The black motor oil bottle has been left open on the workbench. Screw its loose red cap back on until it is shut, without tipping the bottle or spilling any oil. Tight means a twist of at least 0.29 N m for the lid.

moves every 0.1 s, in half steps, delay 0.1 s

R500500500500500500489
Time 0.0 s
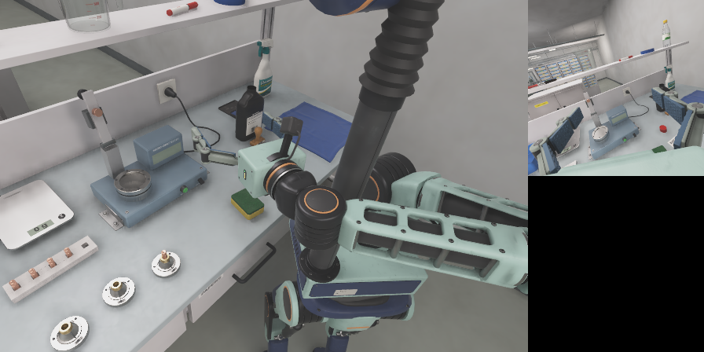C541 R494582383451507587587499549138e614571304

R491500487507494496500e503494505
R475498469520484489479e507484512
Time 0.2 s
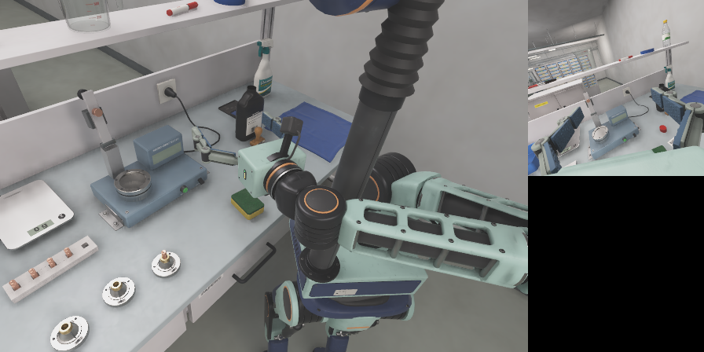C541 R494582383451507587587499549132e614571304

R456494447531474483500e506472518
R435490427539464479485e504488507
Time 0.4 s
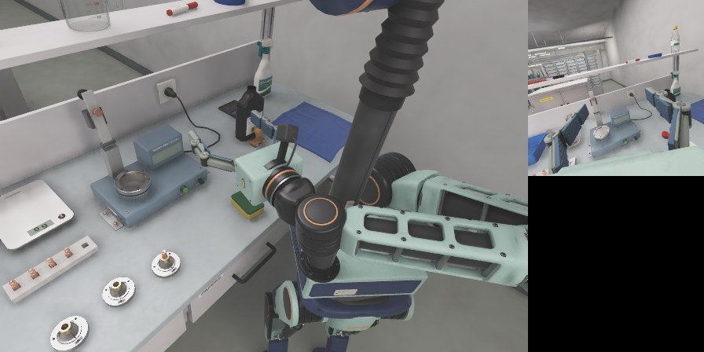C541 R490582379445502583583489555115e615569305

R417486408544454474500e503514495
R409482397547450471483e500530484
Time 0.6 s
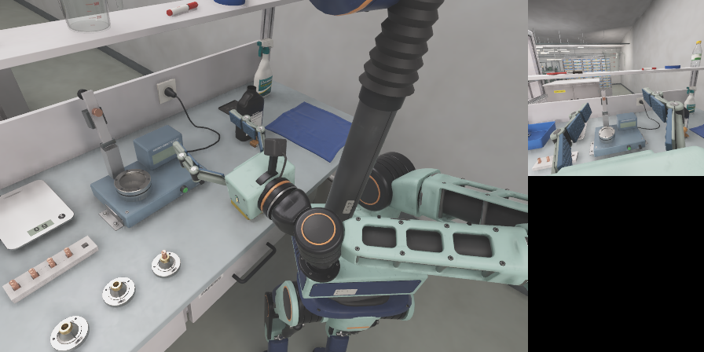C541 R482581370433495574572473564105e615567306

R408480389548446467500e493536480
R410482385549446463500e487552470
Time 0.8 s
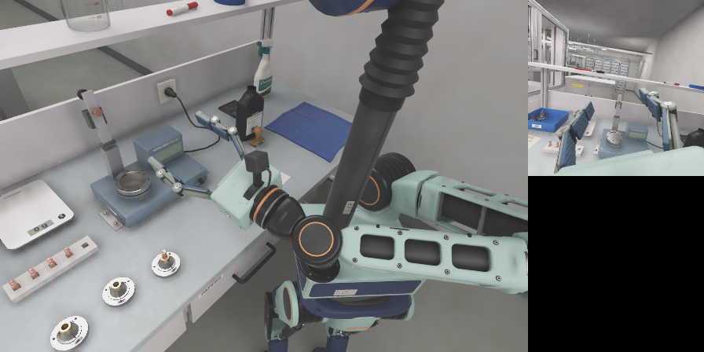C541 R472578359419492558555453570094e615569305

R427488394551450462489
R447494403556452461500e465628443
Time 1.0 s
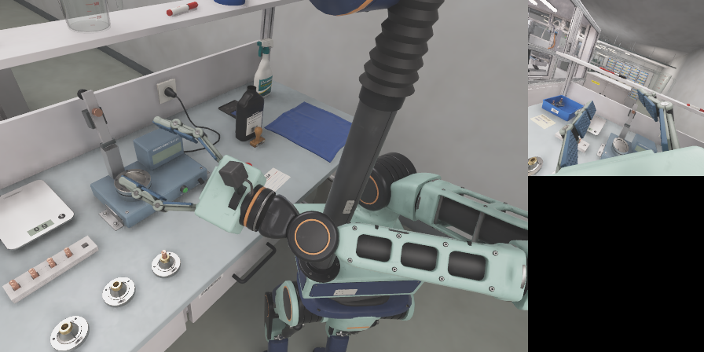C541 R462577347409496541533435568091e613573302

R466500410558456462483e466576464
R479494401569452465500e483500493
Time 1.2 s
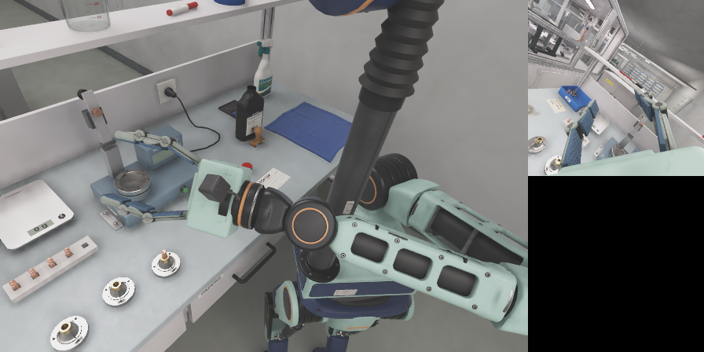C541 R457577337403504525511418556080e610584297

R494494405581450468500e504428524
R510492407587450476500e523398547
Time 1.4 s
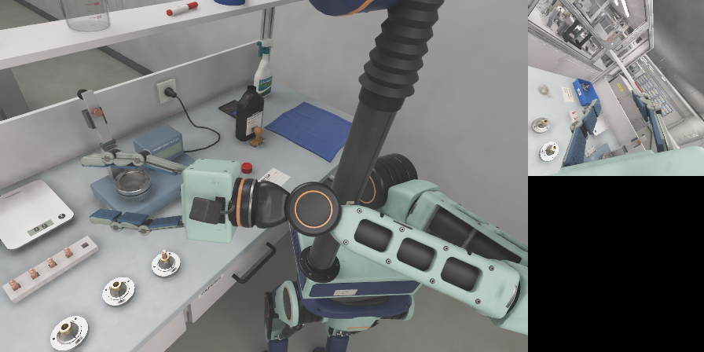C541 R455577326401513510491406531070e608584296

R524490411590448482500e526410550
R536488419592448487500e523448537
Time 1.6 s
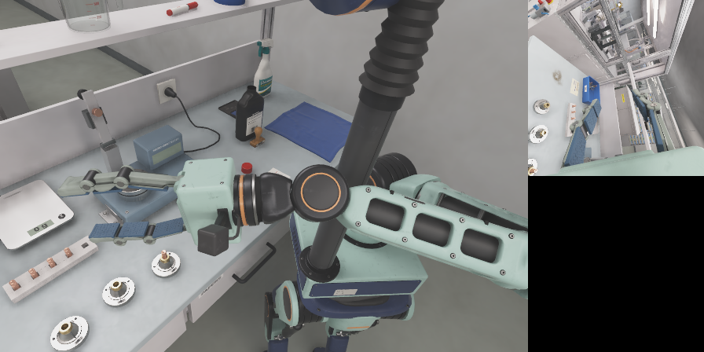C541 R456576316402521496480402496070e610573301

R546488427593448492500e522474527
R560490439593450494500e528482526
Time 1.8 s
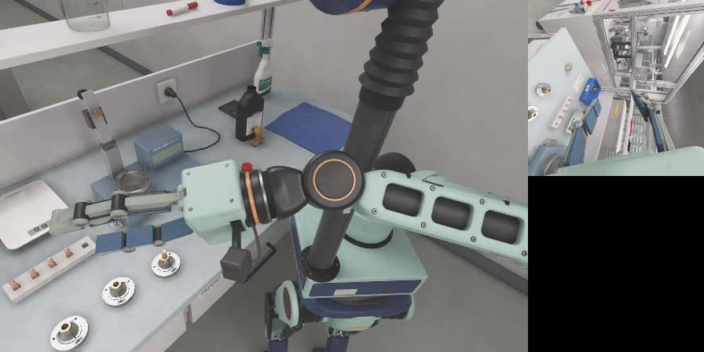C541 R460575308405529486480411458070e613567305

R571490453591452493500e532484529
R584488471591452491500e537484533
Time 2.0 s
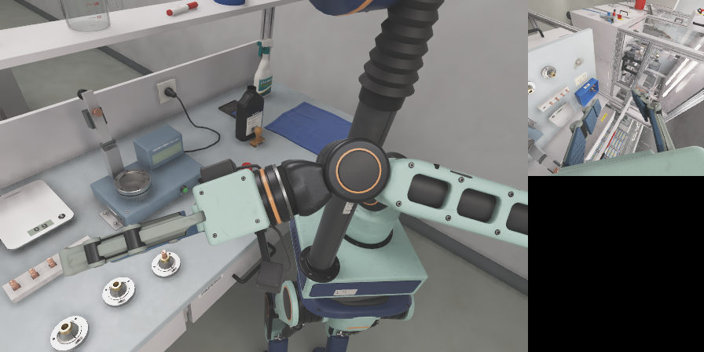C541 R468574301410538480488433427070e616566308

R599488487592452489500e542486538
R617484502588454488500e550488544
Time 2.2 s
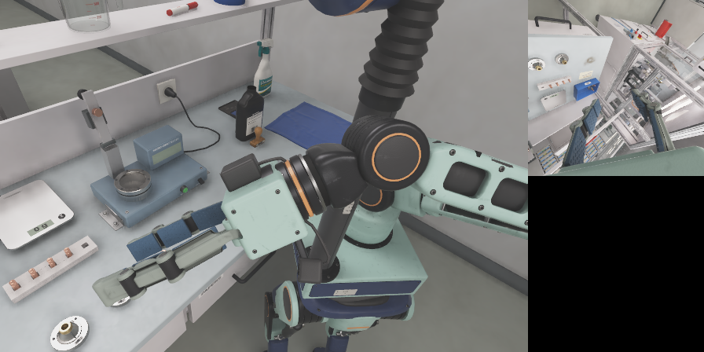C541 R477573298415548478502462407070e620564311

R631482514580458486500e554494547
R640482519565464482500e555498552
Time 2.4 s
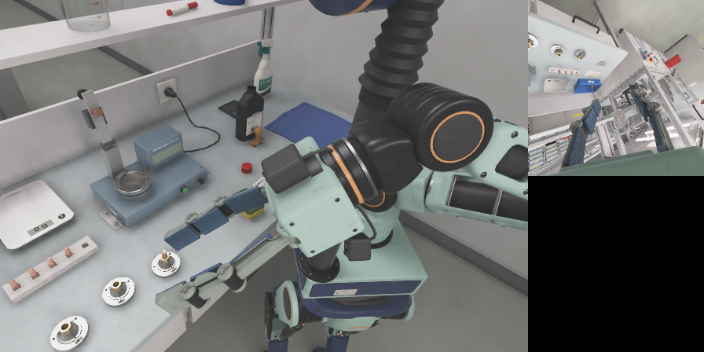C541 R491571299421559481518493402070e626563316

R641482515548472482500e554502554
R644484511534478482500e554506556
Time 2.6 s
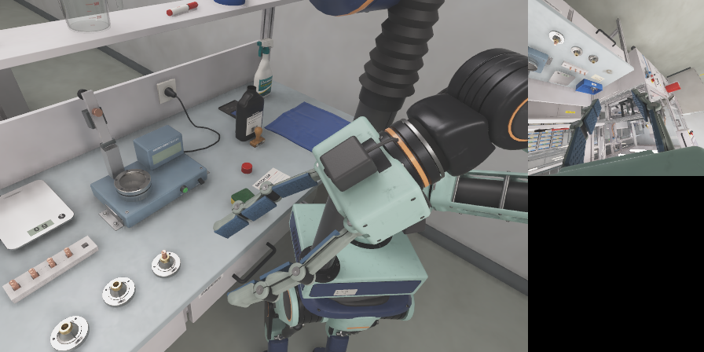C541 R506569301428567486531513406070e633563322

R645488507523484483500e552512555
R642490511513488483500e549516557
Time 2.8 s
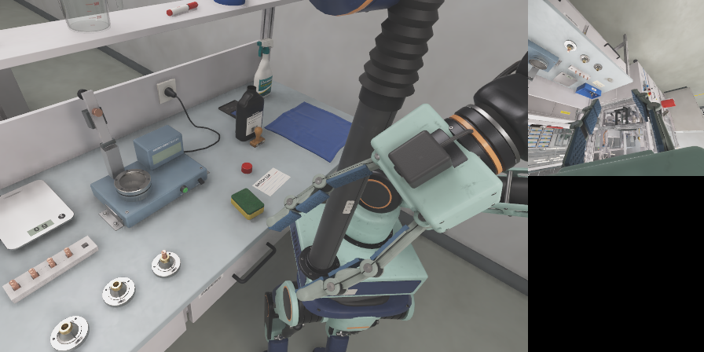C541 R522567302433573488539521410070e639564328

R640490519507490483500e548516560
R638490535502492484500e547518566
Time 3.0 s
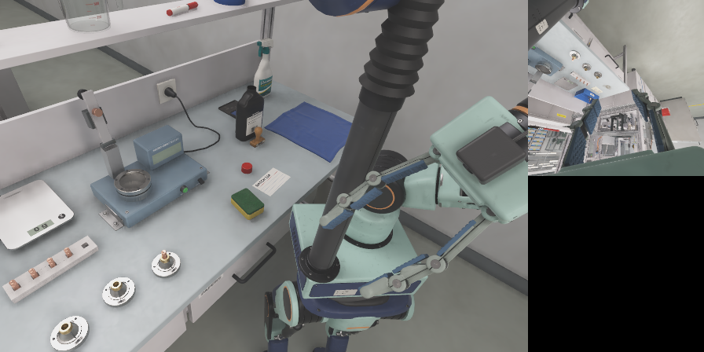C541 R538566303437577488544522413070e645567334

R634490548498492485500e544530559
R620490569495494488500e540532560
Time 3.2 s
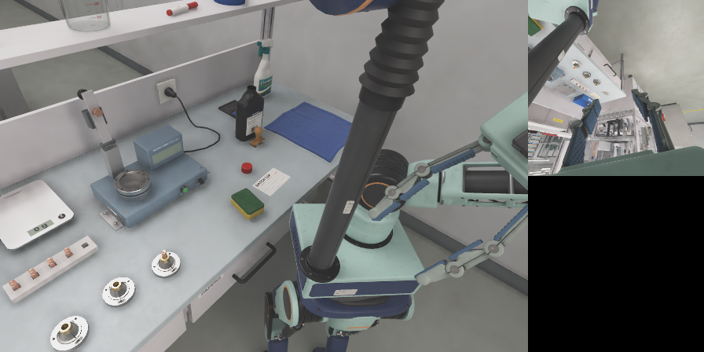C541 R553565308442580486548520415070e651569342

R605490588492496490500e539528572
R582492611486500490500e533524579
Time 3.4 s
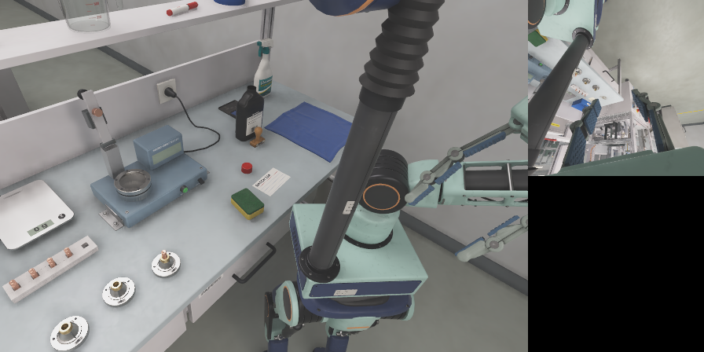C541 R566563316444581483551517416070e655573348

R555498628484504492500
R520506636483510493500
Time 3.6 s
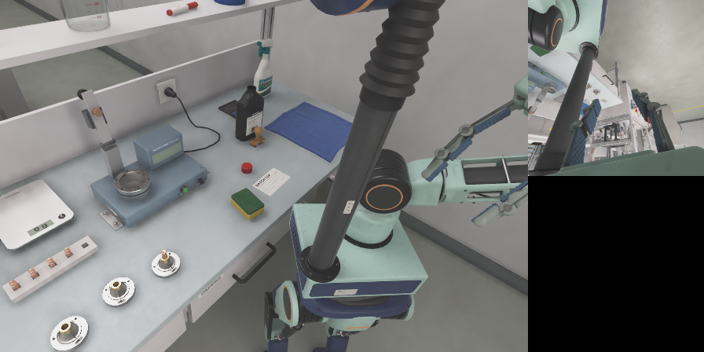C541 R574563329447582477552510415070e659577357

R495516637483518493500
R469526632483530493500
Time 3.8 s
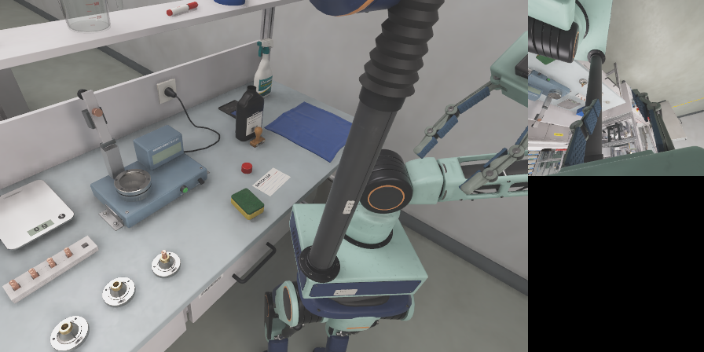C541 R575564344447581473549503413070e662579365

R450532627485542494500
R437536622487552494500
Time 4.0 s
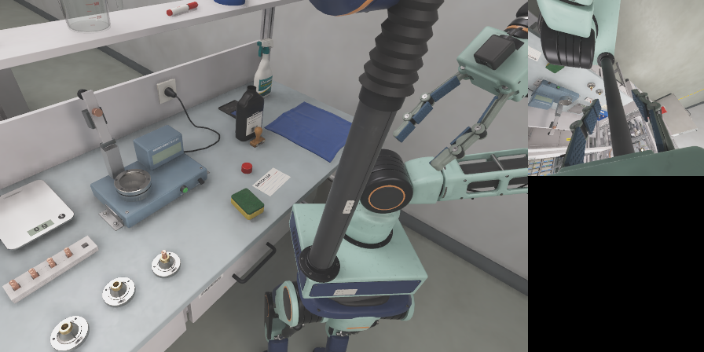C541 R572567358446580474538496408070e663580369

R429540620488560497500
R426542621490570497500e480472437
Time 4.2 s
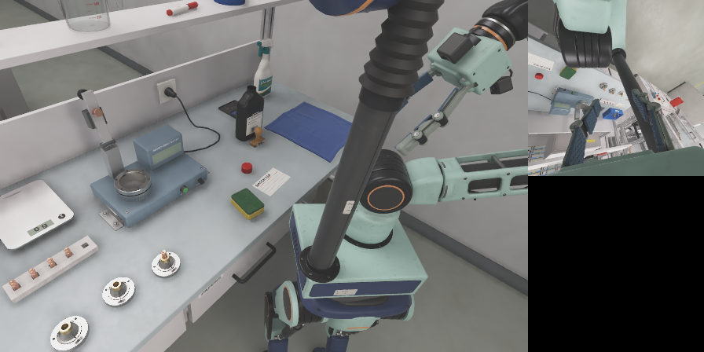C541 R565571372444580480520489403070e662579367

R431544620493574496500e468458425
R436546624493576496500e455444420
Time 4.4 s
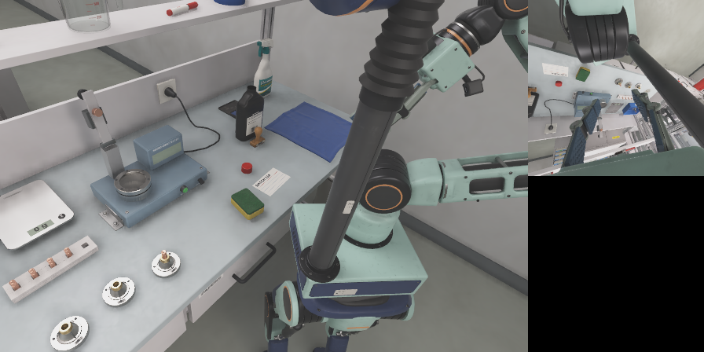C541 R557576385442581491494485401070e660576361

R444548626493576494500e441430424
R450552625495572495500e429416442
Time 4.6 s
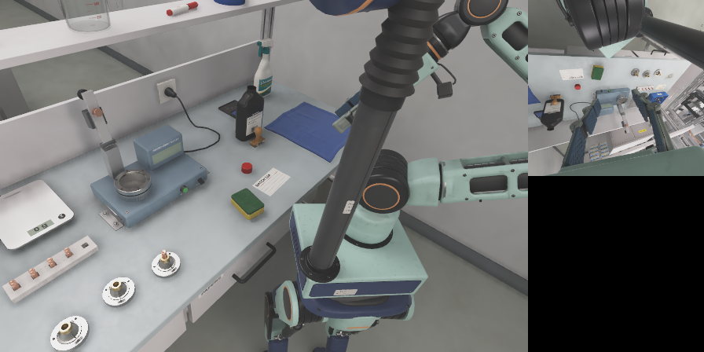C541 R551581398443582504467483407070e655569354

R452556626495566495500e417404461
R457564623496558493500e404396487
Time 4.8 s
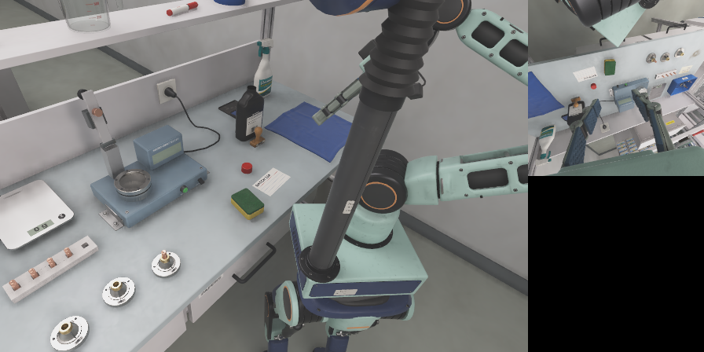C541 R546587412449584516445482419070e648559348

R460572620499548489500e395394513
R461580614502536486500e388394541
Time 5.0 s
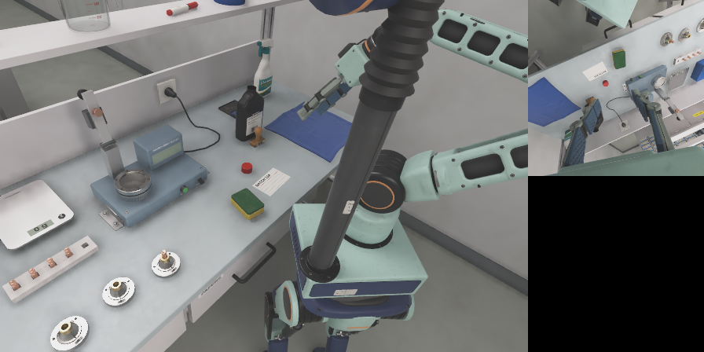C541 R542595425457587523429483431070e637547347

R463588608502524484500e380402561
R461594601506510479500e371414582
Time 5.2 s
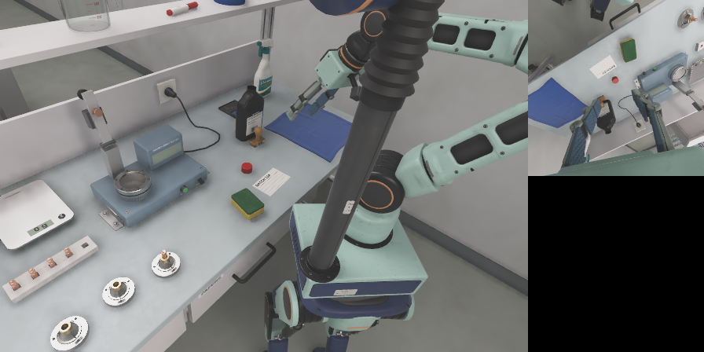C541 R538604437465590527421488439070e625535352

R454598595509496475500e358428597
R445602583512478472500
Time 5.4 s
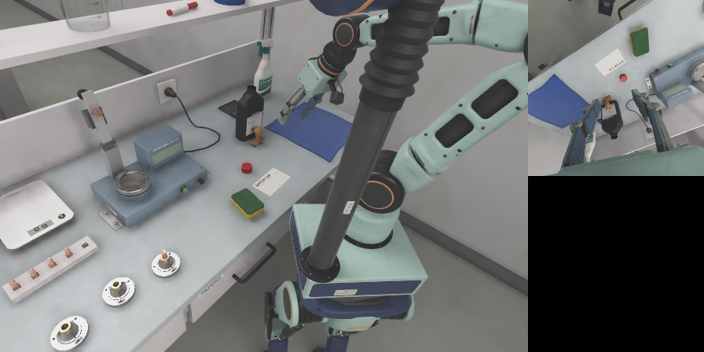C541 R534614448474592528420496440070e610525362

R439608573512462470500
R432612561511446468500
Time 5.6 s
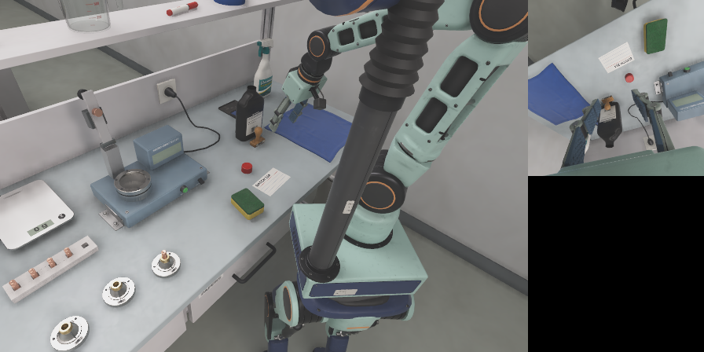C541 R528626457482594529428507431070e593518374

R500500500500500500500
hold
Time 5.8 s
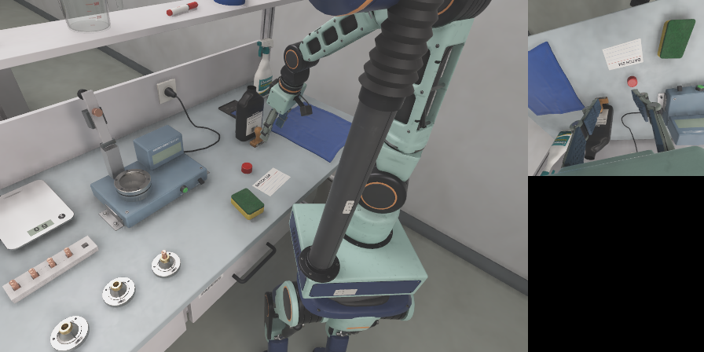C541 R522636462488596527441515421070e573517384

hold
hold
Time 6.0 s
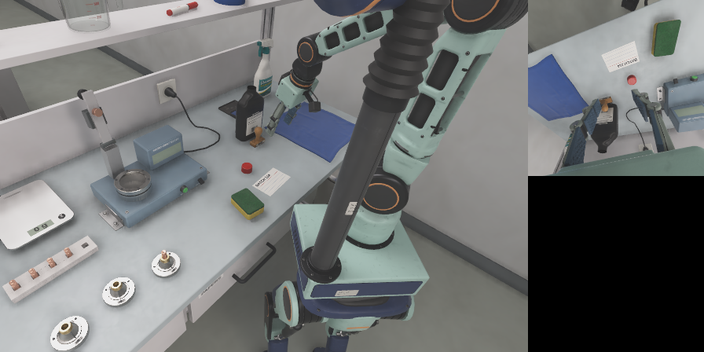C541 R528628458483594529432510428070e584517379

R488506505
hold
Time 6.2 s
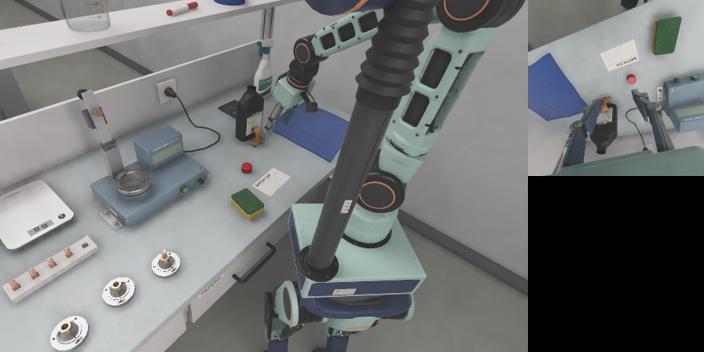C541 R526629459484595528432510428070e584517379

R496508501501492498500
R481522509498478493500
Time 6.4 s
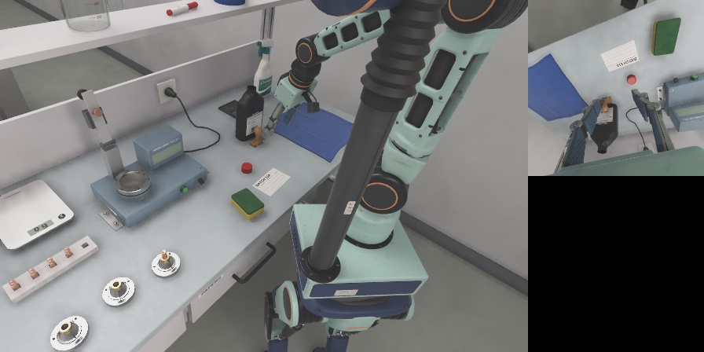C541 R526629459484594529432510427070e584517379

R476530512496468493500
R477530510496466493500
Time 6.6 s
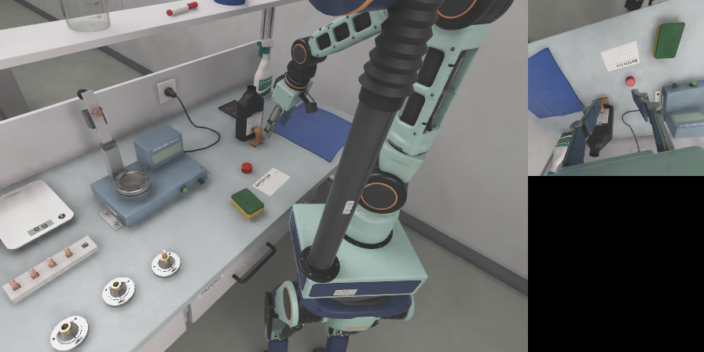C541 R524632460484595525440511421070e580517381

R477532510498466491500
R477532510498466491500
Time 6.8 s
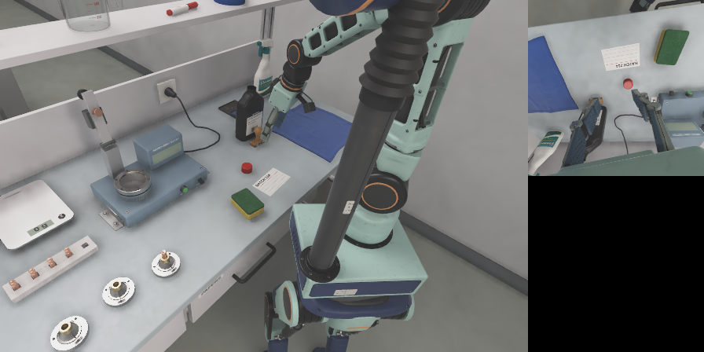C541 R521635461484596522451511413070e573517384

R477532508496466491500
R477532508496466491500
